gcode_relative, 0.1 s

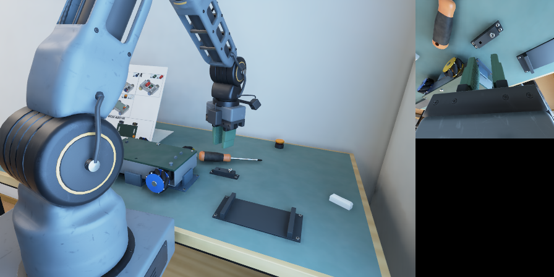R 461 -135 107, 1 1 -100, -55 -84 -1, 24. Base. Camera -190 -256 362, 91 23 -35, 26 -97 3

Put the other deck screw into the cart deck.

G91 G1 X0.3 Y-6.8 Z-8.2 A0.1 B0.0 C5.8 S23.7
